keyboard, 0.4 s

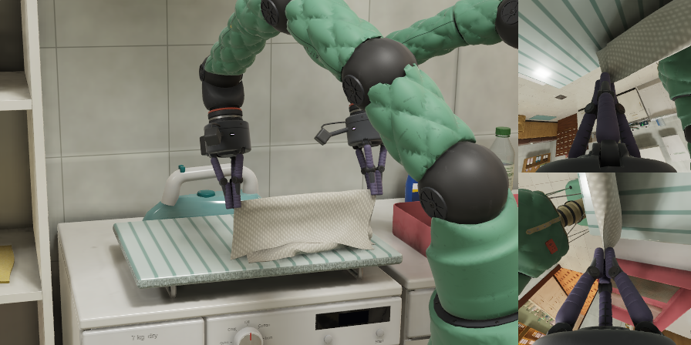R 227 428 1608, 10 93 -36, -67 33 66, 4. L -42 428 1510, 11 93 -35, 97 -2 24, 4. Camera 592, 0 24 97, 100 -1 0

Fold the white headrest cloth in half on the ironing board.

R> a10 f39 w34 i4 j1 x4 L> a10 f39 w35 i4 j2 x3
